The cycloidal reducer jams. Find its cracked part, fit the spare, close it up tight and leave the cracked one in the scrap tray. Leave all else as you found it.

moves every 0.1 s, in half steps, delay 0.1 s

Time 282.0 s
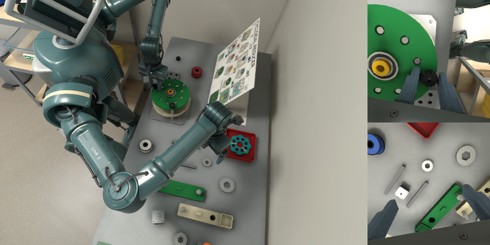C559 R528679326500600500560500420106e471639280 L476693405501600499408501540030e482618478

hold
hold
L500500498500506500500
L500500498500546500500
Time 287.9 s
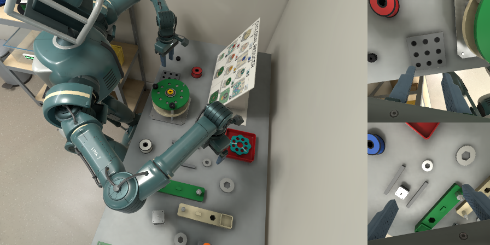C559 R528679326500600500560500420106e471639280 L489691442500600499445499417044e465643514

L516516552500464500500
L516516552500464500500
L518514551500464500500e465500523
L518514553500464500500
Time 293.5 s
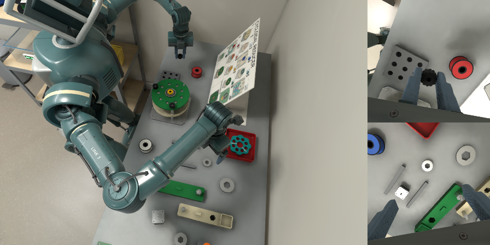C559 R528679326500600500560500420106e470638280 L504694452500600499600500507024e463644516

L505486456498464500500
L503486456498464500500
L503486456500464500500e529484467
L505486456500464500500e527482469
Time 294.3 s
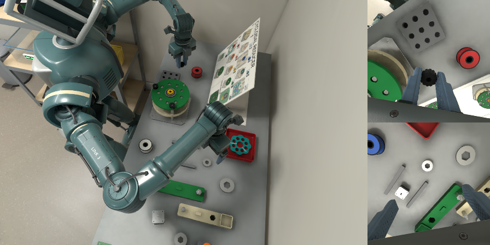C559 R528679326500600500560500420106e471639280 L505688432500600499581501559024e475639502

L503492454500464498500
L503494456500464498500
L505496456498464500500
L505498454498464500500
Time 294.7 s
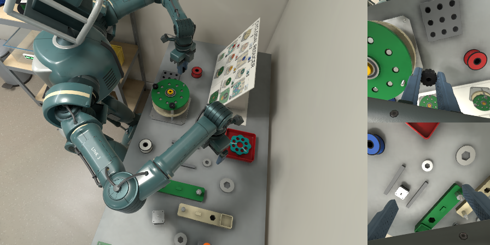C559 R528679326500600500560500420106e471639280 L506686422500600500561500579024e481637494

L503498454500466500500
L503502456500466500500e517488458
L503510464500464500500
L503518474500466500500
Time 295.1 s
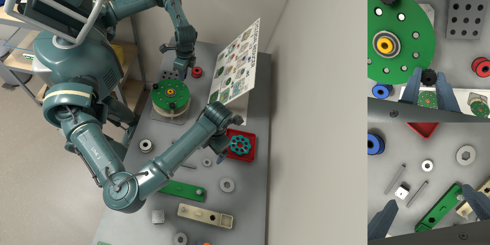C559 R528679326500600500560500420106e471639280 L507686412500600499537501593024e485635485

L502514488498480500500
hold
L500500500
L498500500500500500500
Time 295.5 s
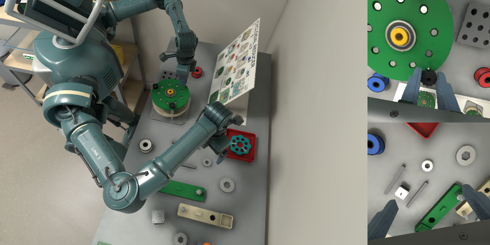C559 R528679326500600500560500420106e471639280 L507688409500600499522501598024e486636482

L500500500
L500502500
L500510500
L500518498
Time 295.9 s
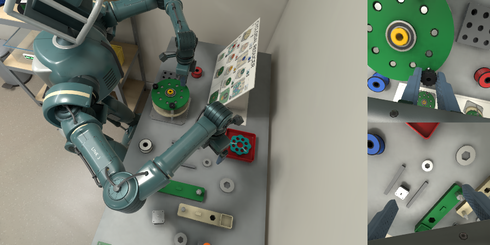C559 R528679326500600500560500420106e471639280 L507689409500600498522501598024e486636482

L500518498
L500516500
hold
hold
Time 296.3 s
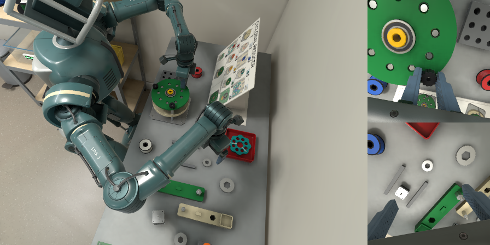C559 R528679326500600500560500420106e471639280 L507692409500600499522501598024e486638482

hold
L500504498500544500500
L500504498502590500500
L500504498500606500500e500502500
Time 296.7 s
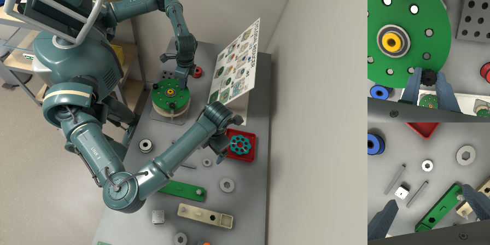C559 R528679326500600500560500420106e470639280 L507692409500600499543501590024e486638482

L500504498500606500500
L500504498500606500500
L500504498500608500500
L500504498500608500500
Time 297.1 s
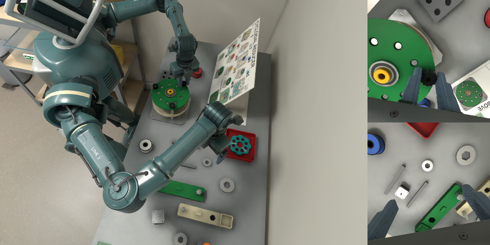C559 R528679326500600500560500420106e471639280 L507692409500600499595500531024e487640482

L500504498500606500500e500502502
L500504498500606500500
L500504498500606500500
L500504498500608500500
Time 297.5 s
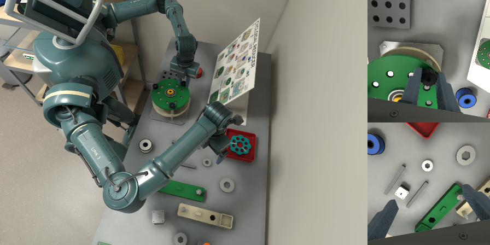C559 R528679326500600500560500420106e471639280 L507692409500600499588499453024e487641482

L498504498500608500500e500502502
L498504498500606500500
L498504498500606500500
L498504498500608500500
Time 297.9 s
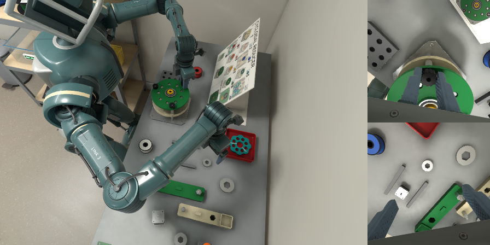C559 R528679326500600500560500420106e471639280 L507692409500600499527499404024e487642482

L498504498500608500500
L498504498500606500500e500500502
L498504498500608500500
L498504498500608500500
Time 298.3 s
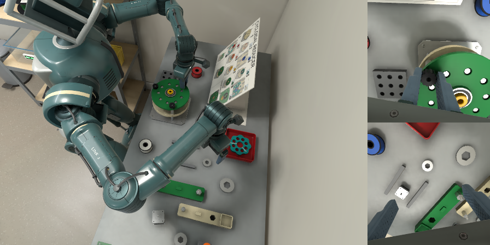C559 R528679326500600500560500420106e471639280 L507692409501600499449499414024e487643482

L500504498500600500510
L500504498500562500506
hold
hold
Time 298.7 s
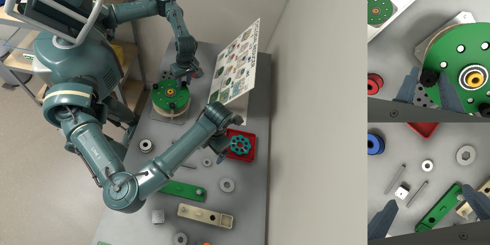C559 R528680326500600500560500420106e470639280 L507693408500600499410500456030e487644481

L500498502500500500500
hold
L500500500
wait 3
L500500500500454500500
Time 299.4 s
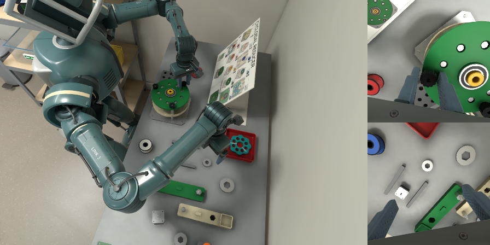C559 R528679326500600500560500420106e470639280 L507693408500600499410500456030e487644482

L500500500500408500500e500494498
L500500500500394500500
L500500500500392500500e500494498
L500500500500392500500
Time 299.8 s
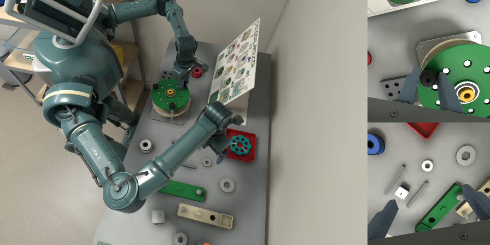C559 R528679326500600500560500420106e471638280 L507693408500600499446499416030e487644481

L500500500500392500500e500494498
L500500500500392500500
L500500500500392500500e500494498
L500500500500392500500
